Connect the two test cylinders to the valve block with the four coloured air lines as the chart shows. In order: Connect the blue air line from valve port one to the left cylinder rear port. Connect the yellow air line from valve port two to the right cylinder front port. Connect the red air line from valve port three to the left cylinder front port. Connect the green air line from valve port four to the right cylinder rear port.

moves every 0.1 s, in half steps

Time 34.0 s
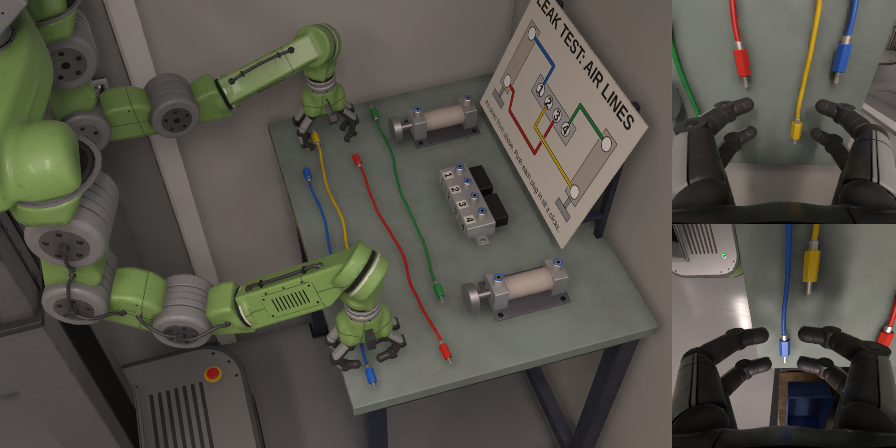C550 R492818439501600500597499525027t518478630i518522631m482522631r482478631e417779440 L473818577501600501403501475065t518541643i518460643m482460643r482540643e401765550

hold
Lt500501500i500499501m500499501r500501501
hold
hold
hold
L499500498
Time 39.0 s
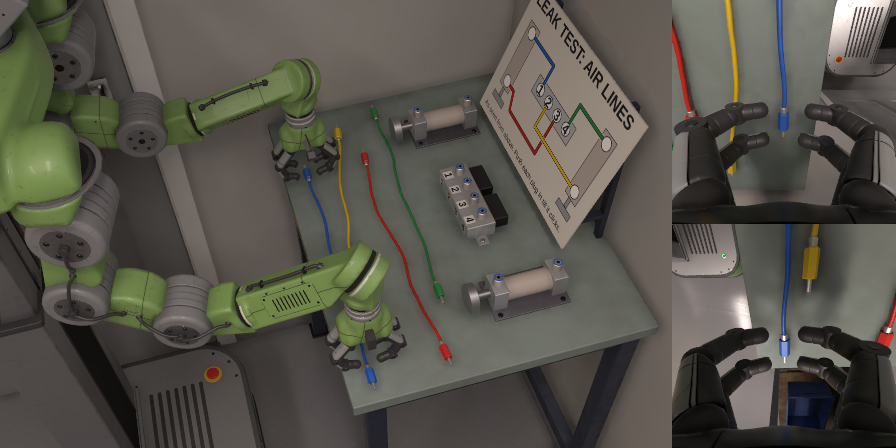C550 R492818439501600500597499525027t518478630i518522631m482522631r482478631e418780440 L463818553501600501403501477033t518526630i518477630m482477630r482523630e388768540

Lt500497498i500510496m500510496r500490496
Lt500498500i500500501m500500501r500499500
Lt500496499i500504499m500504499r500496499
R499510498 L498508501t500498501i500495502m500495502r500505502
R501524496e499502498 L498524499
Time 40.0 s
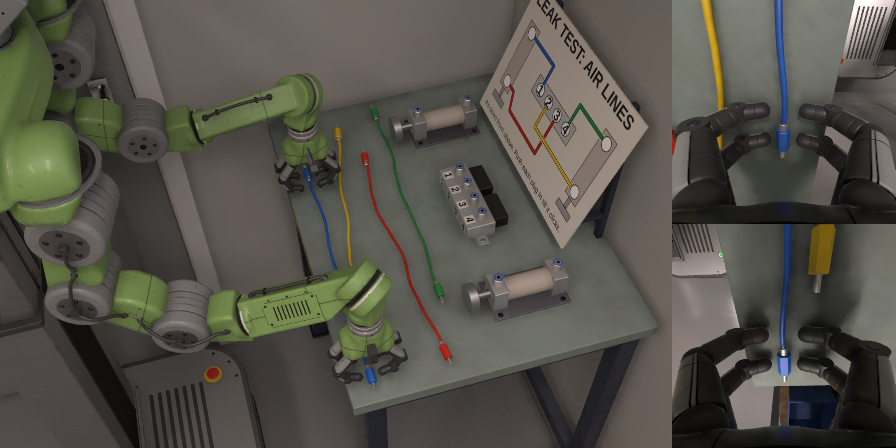C550 R493828438501600499597500524027t518478630i518522631m482522631r482478631e416783440 L463828553500600500403500476028t518522630i518478630m482478630r482522630e387772540

L496504499
hold
hold
Rt500502500i500499500m500499500r500501500 Lt500497501i500501501r500500501
Rt500506500i500495500m500495500r500505500 Lt500493501i500504501m500504501r500496501
Lt500494500
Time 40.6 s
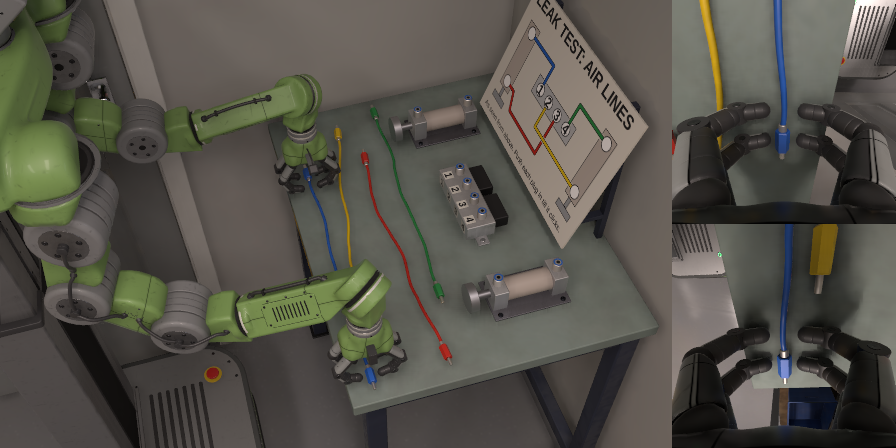C550 R492829438501600500597499524024t518480630i518521630m482521630r482479630e416783440 L463829553501600500403501476024t518519631i518479630m482479630r482521630e387772540

R500500500m500495500r500505500 Li500505500m500505500r500495500
Rt500502500i500495500m500495500r500505500 L496504501t500498500i500505500m500505500r500495500
Rt500502500m500495500r500505500 Li500505500m500505500r500495500
Ri500496500m500495500r500505500 Lt500498500i500505500m500505500r500495500
Rt500503500i500496500m500501500r500499500 Lt500498500i500505500m500502500r500495500
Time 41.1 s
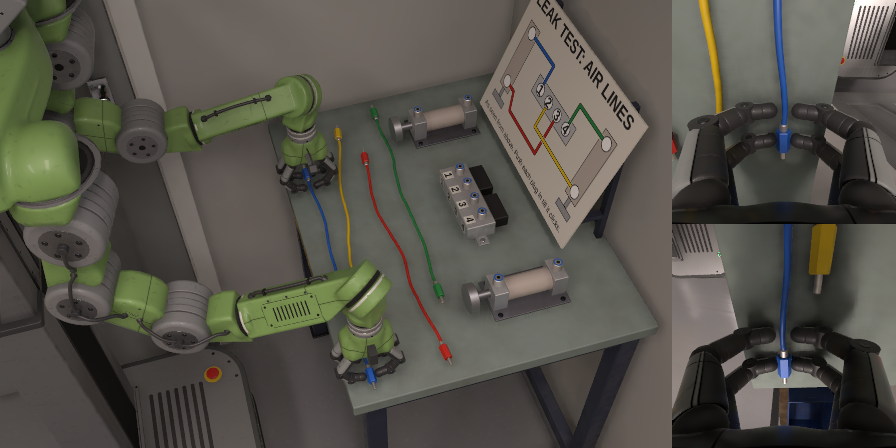C550 R493829438501600499597499524012t518485630i518514630m482515631r482485631e416783440 L462829553501600500403501476012t518514630i518486630m482485630r482515630e387772540

Rt500503500i500496500m500501500r500499500 Lt500497500i500505500m500499500r500501500
Rt500504501i500496501 Lt500497500i500505500
Rt500504500i500496500 Lt500496500i500505500
Rt500504500i500495500 Li500505500
Rt500504500i500495500 L498502501t500496500i500505500
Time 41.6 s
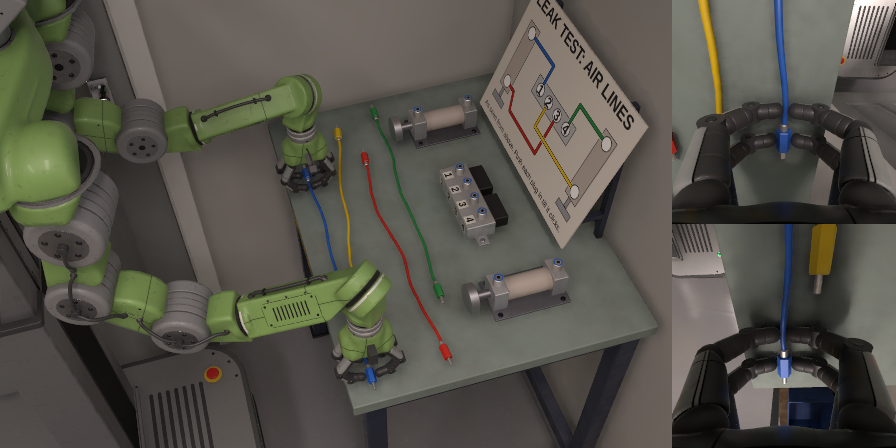C550 R493829438501600499597499524004t518490631i518510631m482515631r482484631e416783440 L462829553501600500403501476004t518511630i518491630m482484630r482515630e387772540

R498494501i500495500 L498496501i500505500
R498484501t500500499i500498499m500498499r500502499 L499484498t500496497i500507496m500507497r500493497
R499468502t500508494i500487491m500487493r500513493 L499468496t500489491i500518487m500518490r500482490
R498456507t500515488i500477482m500478486r500522486 L500456494t500482486i500526478m500525483r500474483
R496460509t500518486i500473478m500475482r500525482 L500460492t500482486i500526478m500525482r500476483
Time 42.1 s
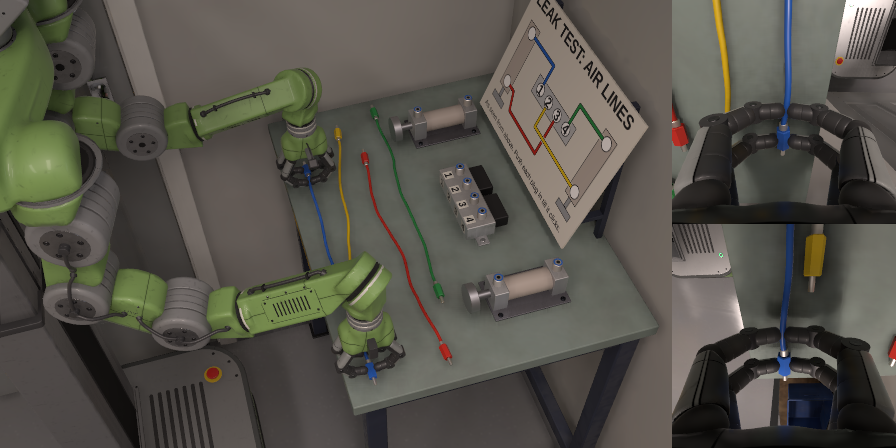C550 R493823439501600499597499524001t518491630i518508630m482513629r482488629e417781440 L463823552501600500403501476000t518510630i518493630m482486630r482512628e387769540

R496470509i500474479 L500470492m500525482r500477484
R497484505r500524484 L501484496t500483487i500525480m500526482
R497494503
L498498501r500477484
R498498501
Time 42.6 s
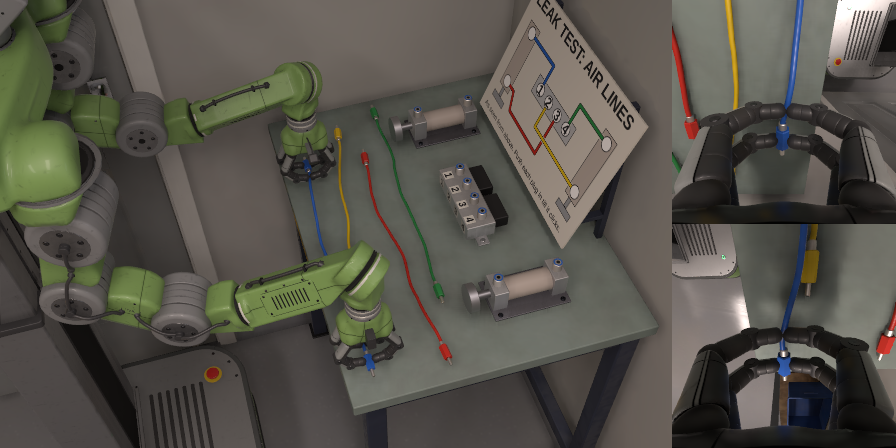C550 R492820440501600499597499524000t518492630i518507630m482513629r482487629e417778441 L463819551500600500403500476000t518509630i518494630m482486630r482512628e388767540

hold
hold
hold
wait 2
B502500500
B505500499
